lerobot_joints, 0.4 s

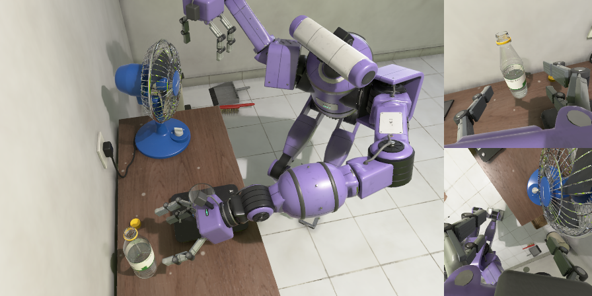R joints 60 138 12 92 139 -116 27, 418 -342 1161, 0 0 -100, 0 -100 0, 128. L joints 139 45 -98 66 -69 16 -2, 894 -141 934, 61 -67 -42, -74 -67 1, 109. Torso joints 206. Camera 1118 170 1662, -56 -36 -74, -54 84 0
{"right_j1.pos": 60.4, "right_j2.pos": 138.1, "right_j3.pos": 11.9, "right_j4.pos": 92.0, "right_j5.pos": 139.2, "right_j6.pos": -115.7, "right_j7.pos": 26.6, "right_grip.pos": 100, "left_j1.pos": 139.0, "left_j2.pos": 45.3, "left_j3.pos": -98.3, "left_j4.pos": 66.0, "left_j5.pos": -69.1, "left_j6.pos": 15.9, "left_j7.pos": -1.6, "left_grip.pos": 86, "t1.pos": 206.4}

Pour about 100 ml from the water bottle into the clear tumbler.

{"right_j1.pos": 60.4, "right_j2.pos": 138.1, "right_j3.pos": 11.9, "right_j4.pos": 92.0, "right_j5.pos": 139.1, "right_j6.pos": -115.6, "right_j7.pos": 26.6, "right_grip.pos": 100, "left_j1.pos": 139.7, "left_j2.pos": 43.5, "left_j3.pos": -101.6, "left_j4.pos": 64.0, "left_j5.pos": -71.3, "left_j6.pos": 12.3, "left_j7.pos": 2.6, "left_grip.pos": 86, "t1.pos": 206.5}
